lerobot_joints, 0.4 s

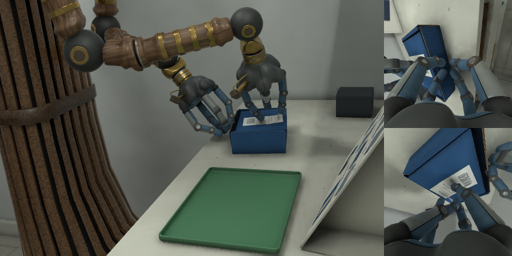R joints -41 10 25 91 18 -88 -93, 600 60 898, 8 42 -90, -36 86 37, 0, tips 0 27 161, 26 -3 188, -1 35 190, -32 4 189. L joints -33 -25 -3 111 -23 -50 80, 462 57 845, 64 -10 -76, -64 -61 -46, 20, tips 0 21 179, 21 0 179, -1 -18 178, -21 0 179. Torso joints 579. Base. Camera 837 -1153 1254, -35 89 -30, 94 34 -9
{"right_j1.pos": -41.4, "right_j2.pos": 10.2, "right_j3.pos": 24.9, "right_j4.pos": 90.8, "right_j5.pos": 18.2, "right_j6.pos": -87.8, "right_j7.pos": -92.7, "right_grip.pos": 0, "right_thumb_x.pos": 0.0, "right_thumb_y.pos": 27.1, "right_thumb_z.pos": 161.2, "right_index_x.pos": 26.0, "right_index_y.pos": -2.8, "right_index_z.pos": 187.5, "right_middle_x.pos": -1.1, "right_middle_y.pos": 35.4, "right_middle_z.pos": 190.1, "right_ring_x.pos": -31.6, "right_ring_y.pos": 3.6, "right_ring_z.pos": 189.3, "left_j1.pos": -32.9, "left_j2.pos": -25.5, "left_j3.pos": -2.7, "left_j4.pos": 110.9, "left_j5.pos": -23.0, "left_j6.pos": -50.1, "left_j7.pos": 80.1, "left_grip.pos": 10, "left_thumb_x.pos": 0.0, "left_thumb_y.pos": 21.2, "left_thumb_z.pos": 179.2, "left_index_x.pos": 21.0, "left_index_y.pos": -0.3, "left_index_z.pos": 178.8, "left_middle_x.pos": -0.6, "left_middle_y.pos": -18.1, "left_middle_z.pos": 177.7, "left_ring_x.pos": -21.0, "left_ring_y.pos": 0.0, "left_ring_z.pos": 178.8, "t1.pos": 578.5, "forward.pos": 0.0, "left.pos": 0.0, "turn_left.pos": 0.0}

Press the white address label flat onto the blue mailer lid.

{"right_j1.pos": -42.9, "right_j2.pos": 4.5, "right_j3.pos": 23.6, "right_j4.pos": 96.7, "right_j5.pos": 20.2, "right_j6.pos": -87.8, "right_j7.pos": -89.8, "right_grip.pos": 0, "right_thumb_x.pos": 0.0, "right_thumb_y.pos": 30.5, "right_thumb_z.pos": 158.9, "right_index_x.pos": 41.9, "right_index_y.pos": -3.4, "right_index_z.pos": 191.9, "right_middle_x.pos": -1.1, "right_middle_y.pos": 31.8, "right_middle_z.pos": 189.4, "right_ring_x.pos": -31.4, "right_ring_y.pos": 3.4, "right_ring_z.pos": 189.6, "left_j1.pos": -32.9, "left_j2.pos": -25.4, "left_j3.pos": -2.6, "left_j4.pos": 110.9, "left_j5.pos": -22.5, "left_j6.pos": -50.3, "left_j7.pos": 79.8, "left_grip.pos": 14, "left_thumb_x.pos": 0.0, "left_thumb_y.pos": 21.3, "left_thumb_z.pos": 179.2, "left_index_x.pos": 21.4, "left_index_y.pos": -0.3, "left_index_z.pos": 179.0, "left_middle_x.pos": 0.6, "left_middle_y.pos": -26.4, "left_middle_z.pos": 180.8, "left_ring_x.pos": -21.5, "left_ring_y.pos": 0.0, "left_ring_z.pos": 178.7, "t1.pos": 578.1, "forward.pos": 0.1, "left.pos": 0.1, "turn_left.pos": 0.0}
